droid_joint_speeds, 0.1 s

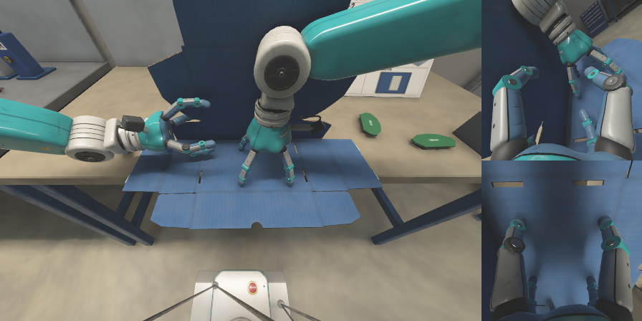R joints 66 23 -87 89 68 -73 -53, 389 -54 813, 0 0 -100, -71 71 0, 126, tips 0 -73 124, 73 0 123, 0 73 123, -73 0 123. L joints 50 45 -95 85 -143 -40 -66, 422 71 887, 21 -98 -5, -97 -22 9, 90, tips 0 52 124, 52 0 123, 0 -51 123, -52 0 124. Torso joints 517. Base. Head 0 50. Camera 152 0 1106, 64 0 -77, 0 -100 0

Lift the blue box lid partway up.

[0.00, 0.00, 0.00, 0.00, 0.00, 0.00, 0.00, 0.07, 0.000, 0.001, -0.012, 0.000, 0.000, 0.000, 0.000, 0.000, 0.000, 0.000, 0.000, 0.000, 0.00, 0.00, 0.00, 0.00, 0.00, 0.00, 0.00, 0.41, 0.000, 0.000, 0.000, 0.000, 0.000, 0.000, 0.000, -0.011, 0.004, 0.000, 0.000, 0.000, 0.000, 0.000, 0.000, 0.00, 0.00, 0.00]
